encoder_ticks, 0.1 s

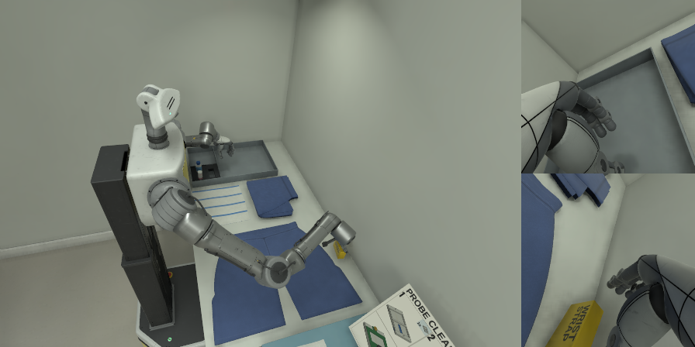R joints 45 31 -36 72 67 -55 -62, 786 -185 101, 40 -7 -91, 17 99 0, 104, tips 9 -10 133, 25 112 135, 7 113 135, -11 113 131. L joints -30 45 10 139 22 -74 44, 358 502 148, 0 0 -100, -92 -39 0, 41, tips 14 -22 135, 25 -79 135, 7 -80 135, -11 -81 131. Torso joints 827. Base. Camera 157 -835 1159, 23 73 -65, 97 -25 6
2559,2401,1638,2870,2805,1425,1348,104,9,-10,133,25,112,135,7,113,135,-11,113,131,1706,2564,2158,3625,2303,1205,2543,41,14,-22,135,25,-79,135,7,-80,135,-11,-81,131,827,0,0,2048

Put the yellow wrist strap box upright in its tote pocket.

2560,2396,1637,2856,2808,1431,1338,102,9,-7,134,25,109,136,7,110,135,-11,110,131,1706,2564,2158,3625,2304,1205,2543,41,14,-22,135,25,-79,135,7,-80,135,-11,-80,131,827,0,0,2048
